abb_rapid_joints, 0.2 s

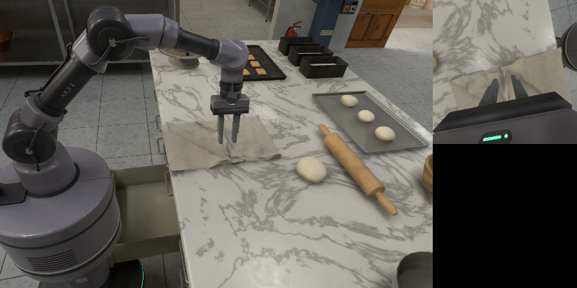R joints 85 36 74 -36 85 76, 27 -540 956, -19 0 -98, 3 100 0, 34. Torso joints 28. Camera -628 -283 1533, 72 -24 -65, -25 -97 9
MoveAbsJ [85.0,36.1,73.7,-36.2,85.0,76.2], vmax, fine, tool0;
g_MoveTo 34.1;
Set_torso [27.7];

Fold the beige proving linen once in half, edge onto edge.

MoveAbsJ [85.0,38.1,76.6,-34.5,78.7,82.4], vmax, fine, tool0;
